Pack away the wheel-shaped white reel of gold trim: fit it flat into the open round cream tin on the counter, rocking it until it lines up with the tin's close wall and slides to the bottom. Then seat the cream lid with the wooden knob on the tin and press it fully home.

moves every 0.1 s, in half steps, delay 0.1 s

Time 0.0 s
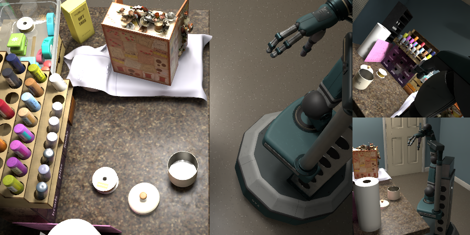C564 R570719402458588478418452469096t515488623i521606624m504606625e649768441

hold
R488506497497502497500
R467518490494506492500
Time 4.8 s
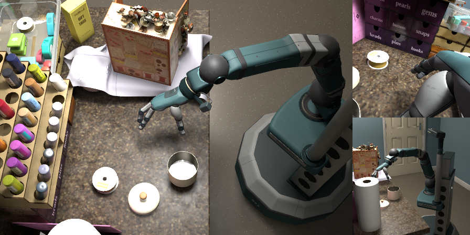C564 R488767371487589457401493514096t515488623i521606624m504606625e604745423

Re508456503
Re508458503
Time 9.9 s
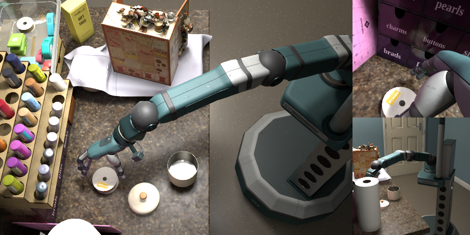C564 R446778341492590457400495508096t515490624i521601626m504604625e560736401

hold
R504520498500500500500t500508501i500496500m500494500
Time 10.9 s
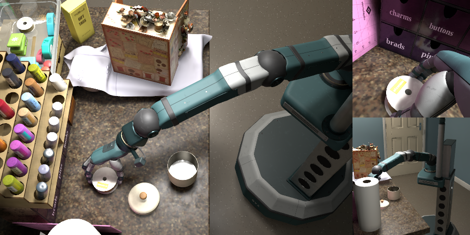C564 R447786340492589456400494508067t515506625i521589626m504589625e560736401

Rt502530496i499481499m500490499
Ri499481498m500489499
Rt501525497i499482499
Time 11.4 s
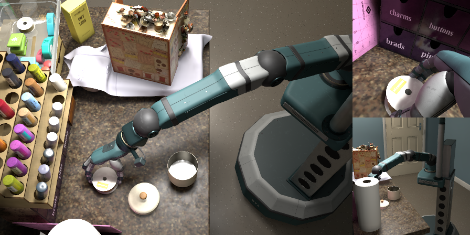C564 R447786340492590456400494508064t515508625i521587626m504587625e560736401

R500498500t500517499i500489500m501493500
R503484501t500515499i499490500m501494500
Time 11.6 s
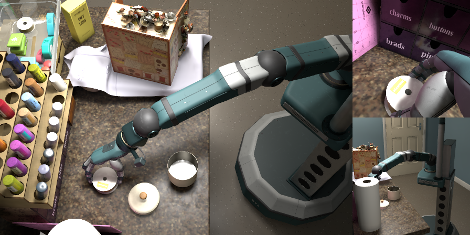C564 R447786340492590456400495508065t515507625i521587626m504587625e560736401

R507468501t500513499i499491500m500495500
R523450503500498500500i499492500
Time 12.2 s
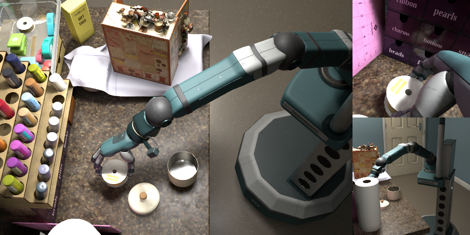C564 R460771342492589456400494506065t515507625i521587626m504588625e572714405

R593468510502494499500
R598474510502494499500
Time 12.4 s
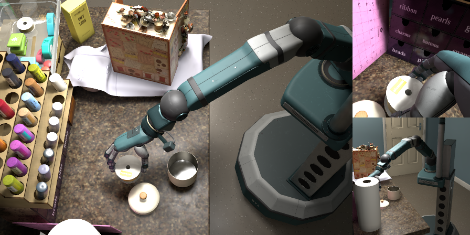C564 R468768343492589456400493504065t515507625i521587626m504587625e576708406

R600478510501494497500t501514499
R600482510501494497500
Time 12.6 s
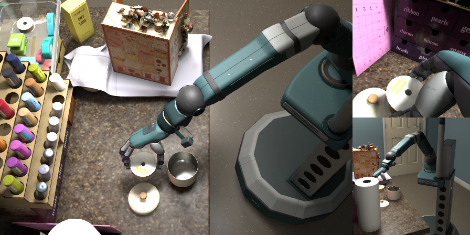C564 R481764344493589456400493502065t515507625i521587626m504587625e589697410

R595488509501494497500
R584498508501494497500
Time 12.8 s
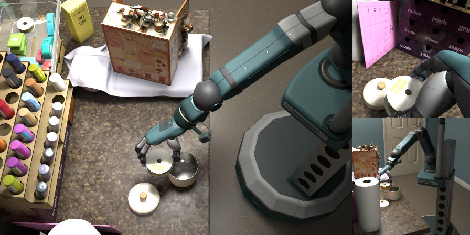C564 R492763346495589455400494499065t515507624i521587626m504588625e596691413

R568506506502494499500t500512500
R544514501
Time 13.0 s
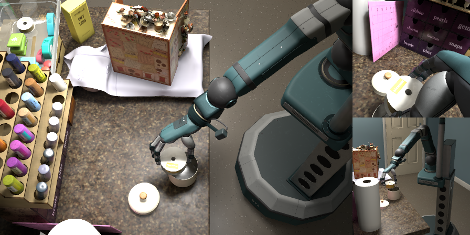C564 R500764347495589456400493497065t515507624i521587626m504587625e602688416

R523516499t500511500i500493500m500496499
R508512499
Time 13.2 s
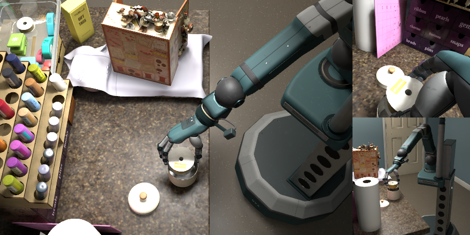C564 R502766347496589456400494497065t515507625i521587626m504587625e603688416

Rt501513500
R502500499
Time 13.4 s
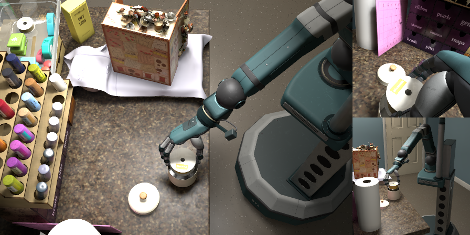C564 R502766347496590456400494496065t515507625i521587626m504587625e603688416

Ri499492500m501495500
R500500500500500500500t501514500
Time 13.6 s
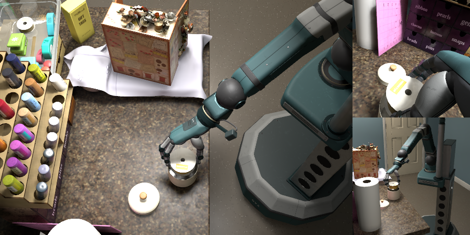C564 R503766347496590456400494496065t515507625i521587626m504588625e603688416

R500504500501500497500t501515499i499491500
R502510499
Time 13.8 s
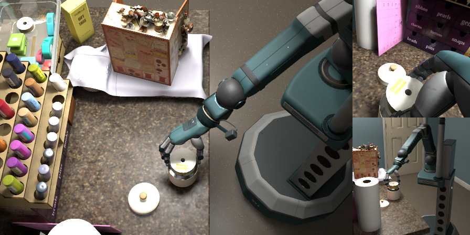C564 R503766347496590456400494496065t515507625i521587626m504588625e603688416

R502512499498500505500t501517499i500490500m500494500
R503512501495500509500t500516499m500494499
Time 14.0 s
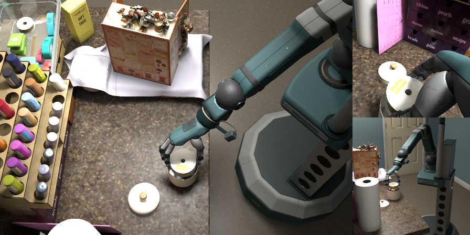C564 R503768346497590456400495496065t515507625i521587626m504588625e602688416

R500510500501500497500t500515499
R497508499509500485500
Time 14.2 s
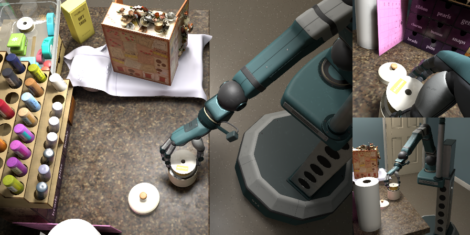C564 R503769347495589455400492496065t515507625i521587626m504588625e603688416

R497508499505500491500t501514499i499491499
R501506502497500503500i499491500
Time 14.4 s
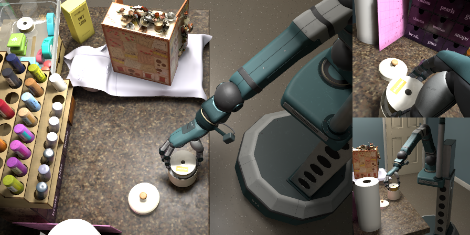C564 R503770346500591458400498496065t515507625i521587626m504587625e601689415

R503502501496500506500t501513500i499492500m500495500
Rt501512500i500493500
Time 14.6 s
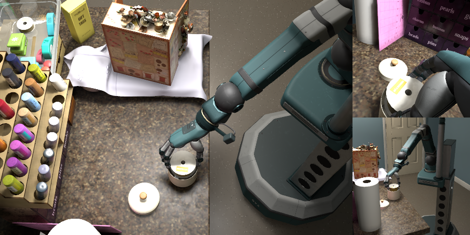C564 R503770346498590456400496496065t515507624i521587625m504587625e601689415

R500500500t500511500i500494500m501496500
Rt500512500
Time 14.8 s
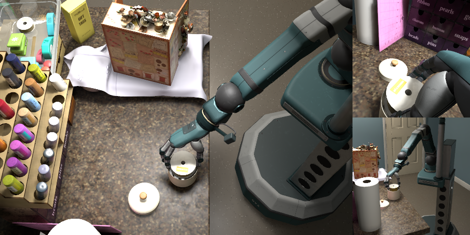C564 R503771346497590456400495496065t515507625i521587626m504587625e601689415

Ri500493500
Rt500513500
Rt500507500i500496500m500498500
Rt501500500i499500500m499500500
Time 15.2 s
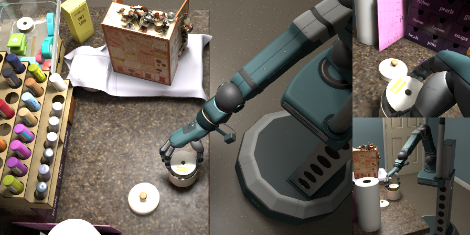C564 R503771346497590456400495496065t515507625i521587626m505587625e601689415

Rt500498500i500502500m500502500
Rt500496500i500504500m500504500
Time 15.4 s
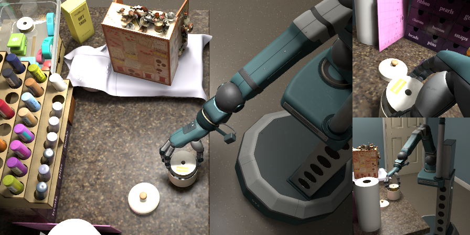C564 R503771346497590456400495496066t515506625i521587625m504588625e601689415

Rt500494500i500506500m500506500
Rm500505500
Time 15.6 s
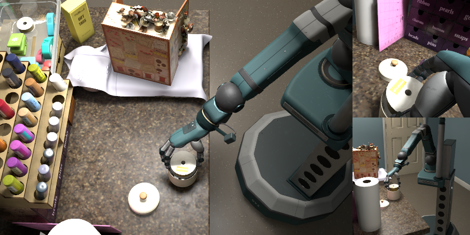C564 R503771346497590456400495496070t515504625i521589626m504589625e601689415

Rt500497500
Rm500501500
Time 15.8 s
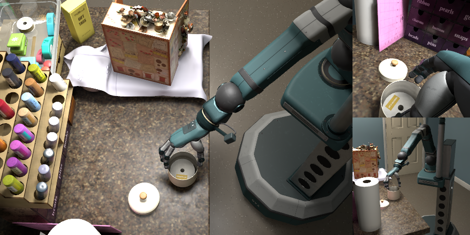C564 R503770346497590456400495496078t515500625i521593626m504593625e601689415

hold
hold
R491480493501498502500t500511500i500489500m500488500
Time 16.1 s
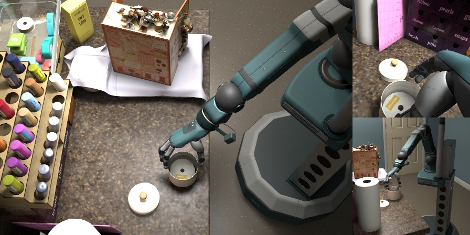C564 R503770346497590456400495496079t515499625i521594626m504594625e601689415

R478462483503496501500
R453472466503496501500t500510500i500489500m500488500
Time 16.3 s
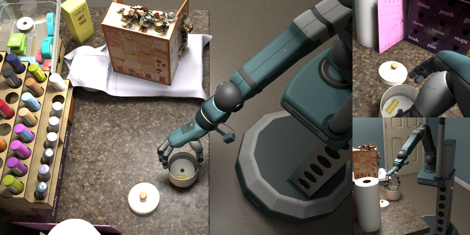C564 R501767345497590457400494495069t515504625i521589626m504589626e601689415

R426490449502496504500t500509500i500496500
R414510441501496506500t500502500i500495500m500495500
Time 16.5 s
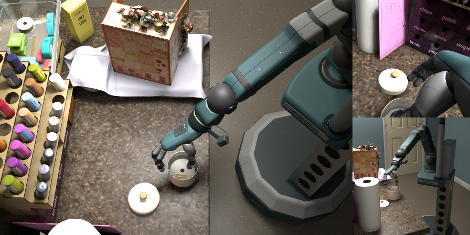C564 R495765341497590458400494494057t515510625i521583626m504582626e598691413

R417524442498496510500t500502500i500496500
R431532451496496511500t500502500
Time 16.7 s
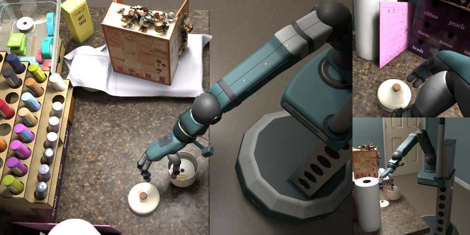C564 R485767334496591458401492492052t515513625i521580626m504579626e590697408

R448538464498498510500
R469534478498498510500t500510499i500494499m500496499
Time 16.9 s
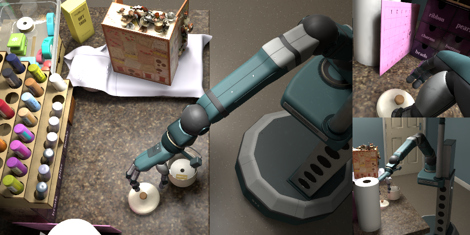C564 R478770329494590457401489491050t515513625i521578626m504578626e583703403

R487526490497498508500t500502500i500497500m500499500
R497514497500498504500i500501500m500501500
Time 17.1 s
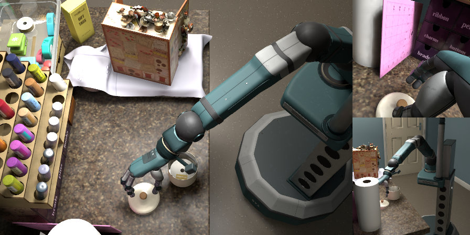C564 R475775327491589456402485490041t515519624i521575625m504576625e580708401

R500506500t500497500i500503500m500502500
hold
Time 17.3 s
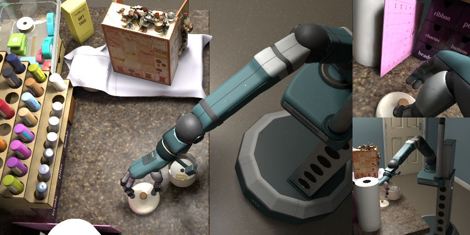C564 R475775327491590457402485489045t515517625i521576625m504577625e579708401

hold
hold
hold
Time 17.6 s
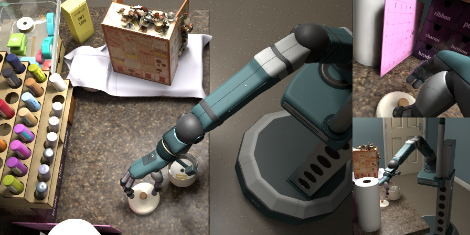C564 R475775327491590456402484489047t515516624i521578625m504578625e579708401

R500514500t500513500i500489500m500488500
R500528500
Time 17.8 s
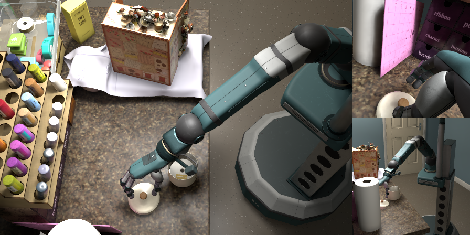C564 R475776327491589456402484489043t515518624i521576625m504576625e579708401

R500532500t500512500i500488500m500488500
R500526500t500501500i500498500m500499500
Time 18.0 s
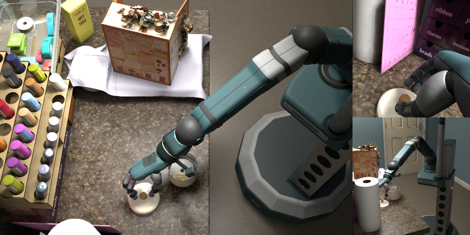C564 R475780327491590456402485489024t515528624i521567625m504567625e578709400

R500516500t501507498i500495499m500498499
R500508500t500503500i500496500m500495500
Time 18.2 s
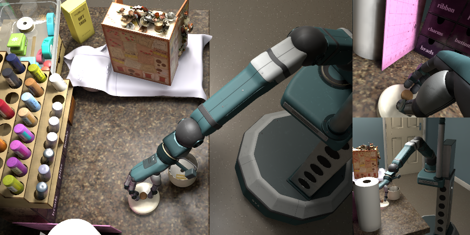C564 R475782327491590456402484489023t515528624i521566625m504566625e578710400

Rm500495500
Rt499501501i500502501
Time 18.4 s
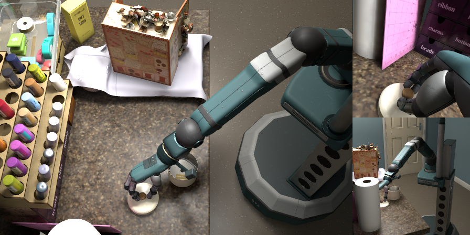C564 R475782327490589456402484489017t516531624i521563625m504563625e578710400

Rt500505499i500496499m500499499
Rt501515495i500490497m500495498
Rt501521491i499485494m500493496
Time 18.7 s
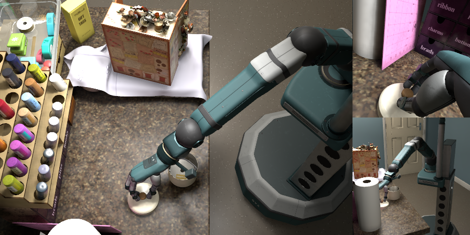C564 R475782327491589456402484489016t516533624i521563625m504563625e578710400

R500504500t501518493i499488495m500493497
Ri499488496m500492498
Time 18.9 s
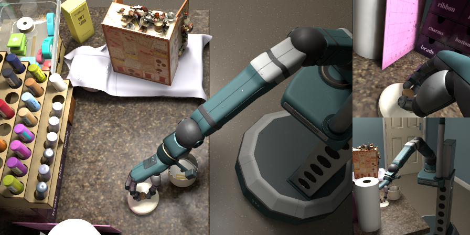C564 R475782327490589456402484489012t516534623i521561625m504562624e578710400

Rt501518493
R501500502t502520493i499487496
R503488501t501519493
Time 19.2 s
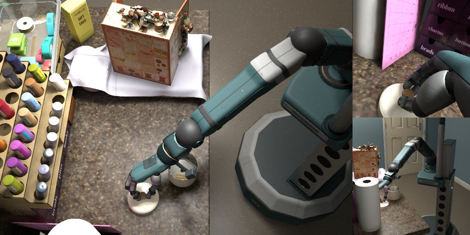C564 R475782327490589456402484489012t516534623i521561625m504562625e578710400

R502470499t501518494i499489496m501494498
R504446500t501515495i500490497
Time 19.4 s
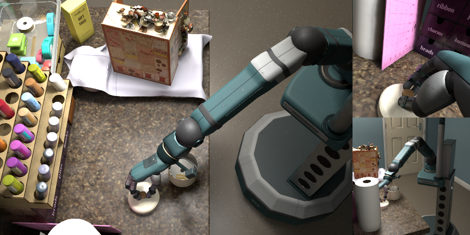C564 R475779327491589456402484489012t516534623i520561625m503561625e579709400

R509428507t501513496i500491497m501495498
R519418514t500507498i500495499m500497499
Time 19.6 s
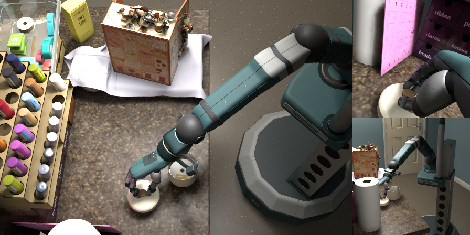C564 R476774327491590456402484489012t516534624i521561625m504562625e580708401

R532418523i500496499
R550434535m500498499
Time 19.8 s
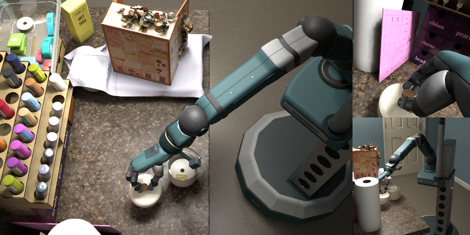C564 R479763330490589456402484489013t516533624i521561625m504562625e585701404

R565458544500500500500
R573484549
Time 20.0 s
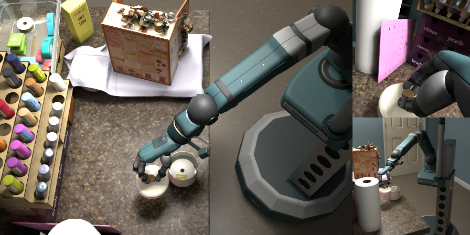C564 R486758335490589456402484490013t516533624i521561625m504562625e592695409

R574504551499502498500t501509498m501496499
R565514546t501510497i499494498
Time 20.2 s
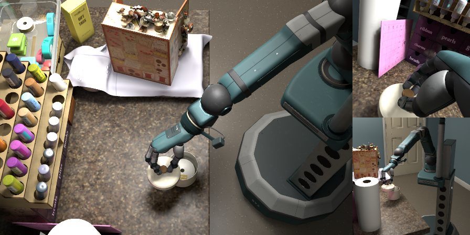C564 R492758339490589456402484490013t516533624i522561625m504562625e596692411

R552518536i499493498m500495498
R536518524i499494498m500495498
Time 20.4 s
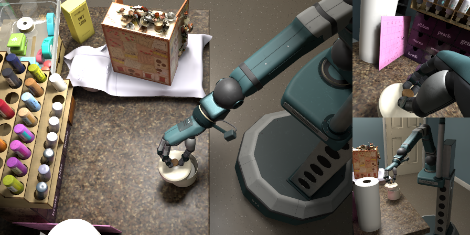C564 R499759344489589456402484491013t516533624i521561625m504562625e602688415

R521516513t501508498i500495499m500496499
R507510506t501506498i500496499
